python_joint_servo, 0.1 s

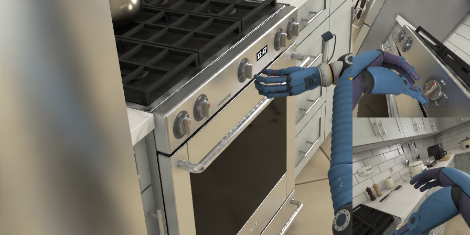R joints 4 129 28 144 -132 87 -4, 589 -344 1215, 93 7 -37, 17 -96 23, 116, tips 15 -27 139, 23 111 142, 6 111 142, -11 111 137. L joints 54 -2 -60 91 -50 -109 154, 814 -120 857, 99 0 -14, 0 -100 0, 36, tips 15 -16 144, 23 -67 142, 6 -66 142, -10 -67 137. Torso joints 235. Camera 168 1143 1584, 52 -68 -51, -83 -56 -10
right.servo_j([0.061, 2.260, 0.480, 2.515, -2.307, 1.519, -0.068])
right.gripper.move(0.116)
right.move_thumb(0.015, -0.027, 0.139)
right.move_index(0.023, 0.111, 0.142)
right.move_middle(0.006, 0.111, 0.142)
right.move_ring(-0.011, 0.111, 0.137)
left.servo_j([0.942, -0.029, -1.054, 1.592, -0.866, -1.896, 2.685])
left.gripper.move(0.036)
left.move_thumb(0.015, -0.016, 0.144)
left.move_index(0.023, -0.067, 0.142)
left.move_middle(0.006, -0.066, 0.142)
left.move_ring(-0.010, -0.067, 0.137)
torso.move(0.235)

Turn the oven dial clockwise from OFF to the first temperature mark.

right.servo_j([0.064, 2.259, 0.480, 2.515, -2.305, 1.519, -0.070])
left.servo_j([0.979, -0.026, -1.064, 1.549, -0.820, -1.883, 2.713])
left.gripper.move(0.027)
left.move_thumb(0.015, -0.021, 0.144)
left.move_index(0.023, -0.063, 0.142)
left.move_middle(0.006, -0.061, 0.142)
left.move_ring(-0.010, -0.062, 0.137)
